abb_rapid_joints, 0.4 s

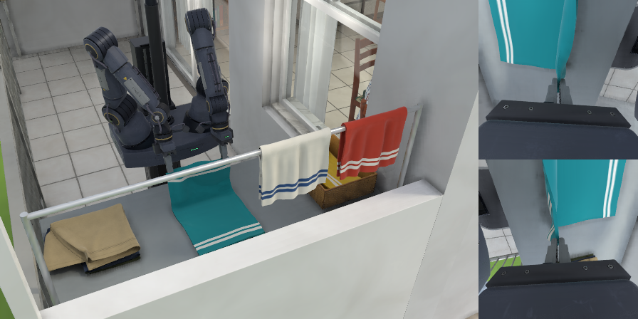R joints -37 20 -11 133 -43 31 153, 346 -103 981, 24 0 -97, 97 0 24, 3. L joints -70 34 -57 133 14 19 -86, 353 122 966, 25 0 -97, -97 0 -25, 4. Torso joints 568. Base. Camera 1794 -497 2143, -72 34 -60, 43 90 0
T_ROB_R: MoveAbsJ [-37.4,20.5,-11.2,132.5,-43.0,30.6,152.5], vmax, fine, tool0;
T_ROB_R: g_MoveTo 2.8;
T_ROB_L: MoveAbsJ [-70.1,34.0,-57.0,133.4,14.2,19.4,-85.6], vmax, fine, tool0;
T_ROB_L: g_MoveTo 4.2;
Set_torso [567.7];
Set_base [0.0,0.0,0.0];

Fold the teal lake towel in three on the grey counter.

T_ROB_R: MoveAbsJ [-36.4,23.0,-10.7,134.5,-41.5,28.5,152.3], vmax, fine, tool0;
T_ROB_R: g_MoveTo 4.1;
T_ROB_L: MoveAbsJ [-65.8,35.1,-52.4,135.0,15.6,18.8,-86.5], vmax, fine, tool0;
T_ROB_L: g_MoveTo 1.4;
Set_base [-0.1,-0.1,0.0];
